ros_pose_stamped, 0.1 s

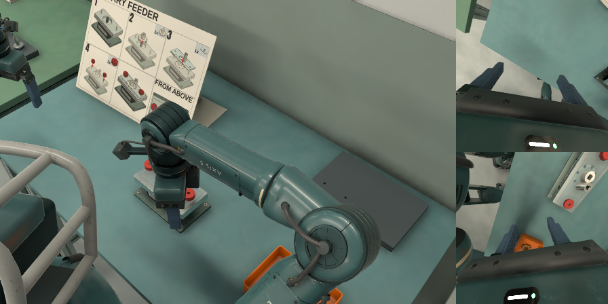R 311 -93 187, 0 0 -100, 94 33 1, 60. L 472 396 179, 0 0 -100, 0 -100 0, 110. Base. Camera -116 -350 874, 63 23 -74, 35 -94 0
right_pose: {position: {x: 0.3112, y: -0.0932, z: 0.1865}, orientation: {x: 0.579, y: 0.815, z: 0.003, w: 0.001}}
right_gripper: {position: 0.0597}
left_pose: {position: {x: 0.4722, y: 0.3957, z: 0.1789}, orientation: {x: 1.000, y: 0.000, z: 0.000, w: 0.000}}
left_gripper: {position: 0.1100}
base: {forward: 0.0000, left: 0.0000, turn_left: 0.000}

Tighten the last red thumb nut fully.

right_pose: {position: {x: 0.3077, y: -0.0949, z: 0.1877}, orientation: {x: 0.576, y: 0.818, z: 0.003, w: 0.001}}
left_pose: {position: {x: 0.4726, y: 0.3957, z: 0.1787}, orientation: {x: 1.000, y: 0.000, z: 0.000, w: 0.000}}
base: {forward: -0.0001, left: 0.0000, turn_left: 0.000}
